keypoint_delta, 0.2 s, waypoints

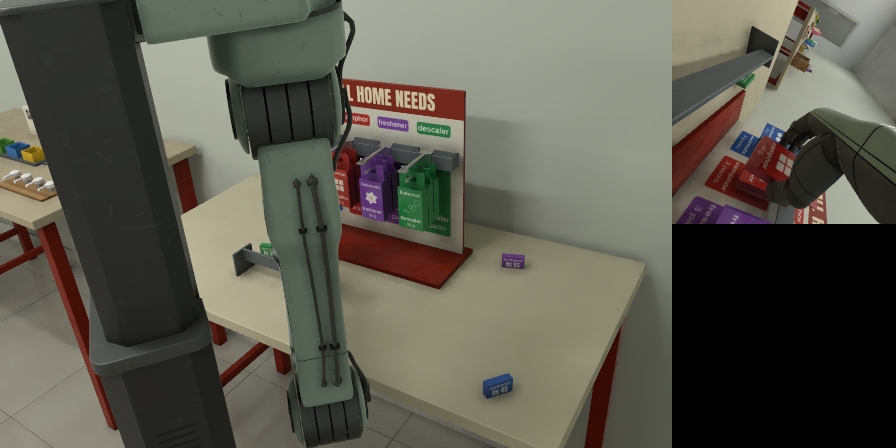R -92 593 1207, 57 15 81, -81 -8 59, 52, tips 20 20 149, 31 91 150, 9 92 150, -14 51 67. Base. Camera 1522, -4 47 88, 100 9 0

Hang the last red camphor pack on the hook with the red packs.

R501508513486478514508487494t501515498i500492499m500493499r500499501 B500500500
